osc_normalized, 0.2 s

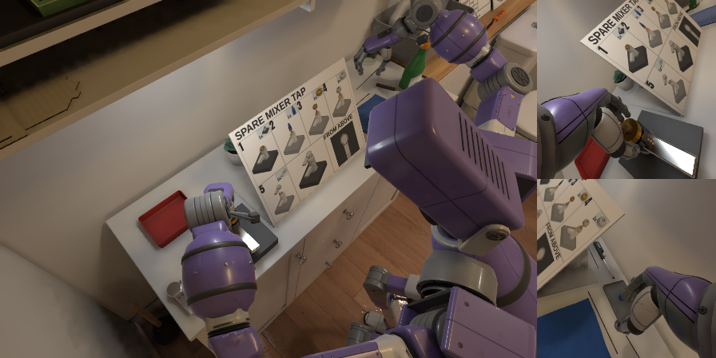R 426 -536 158, 0 0 -100, 97 26 0, 38, tips 15 20 124, 24 73 126, 7 74 125, -10 40 66. L 581 103 120, 0 1 -100, -53 85 1, 51, tips 15 -14 125, 24 -80 125, 6 -80 125, -10 -40 66. Camera 308 401 825, 27 -51 -82, -89 -45 -2

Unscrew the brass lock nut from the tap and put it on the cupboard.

[0.000, 0.000, 0.000, 0.000, 0.000, 0.000, 0.20, 0.000, 0.000, 0.000, 0.000, 0.000, 0.000, 0.000, 0.000, 0.000, 0.000, 0.000, 0.000, 0.000, 0.002, -0.001, 0.007, -0.008, -0.612, -0.06, 0.000, 0.000, 0.000, 0.000, 0.000, 0.000, 0.000, 0.000, 0.000, 0.000, 0.000, 0.000]
